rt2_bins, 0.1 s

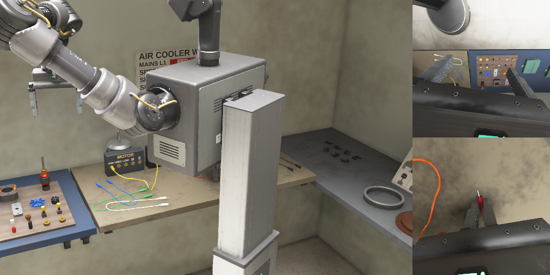R 297 -412 13, -6 -3 -100, -44 90 0, 11. L 359 302 505, 0 0 -100, 64 77 0, 110. Base. Camera -736 1063 969, 55 -74 -39, -80 -60 2

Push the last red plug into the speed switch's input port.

0 128 128 131 128 128 128 239 128 128 128 128 128 128 0 128 128 128
